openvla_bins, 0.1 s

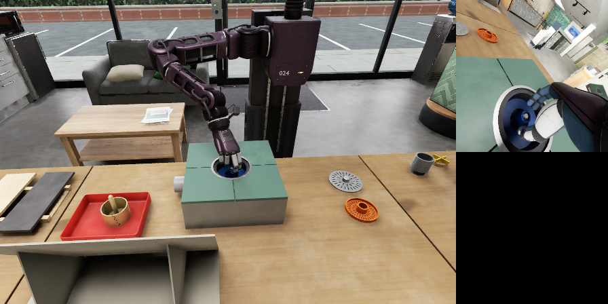R 10 40 756, 1 82 57, 45 51 -74, 38, tips 12 14 104, 20 65 105, 5 65 105, -8 34 55, -18 33 50. Base. Camera 567, -1 -82 -57

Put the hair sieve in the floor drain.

128 123 125 128 128 128 136 128 127 128 128 129 128 128 129 128 128 128 128 128 128 128 128 128 128
